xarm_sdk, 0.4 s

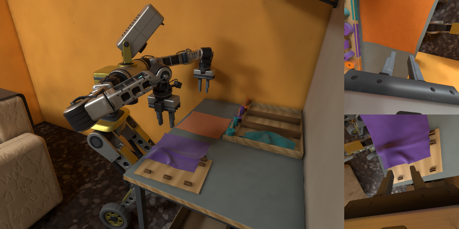R 329 -330 930, 4 13 -99, 96 -27 1, 40. L 435 135 914, 0 0 -100, -96 26 0, 30. Base. Camera 509 -1036 1321, -20 88 -44, 98 21 -1
right.set_servo_cartesian([328.7, -330.2, 930.3, 179.7, -8.0, 74.6])
right.set_gripper_position(307)
left.set_servo_cartesian([435.3, 134.9, 913.8, -179.9, -0.1, -105.3])
left.set_gripper_position(232)
base.move(0.0, 0.0, 0.0)

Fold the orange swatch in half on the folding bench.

right.set_servo_cartesian([329.5, -328.9, 930.3, 179.7, -7.9, 74.6])
left.set_servo_cartesian([435.0, 137.0, 913.5, -180.0, -0.1, -104.8])
base.move(3.4, -0.3, -1.7)
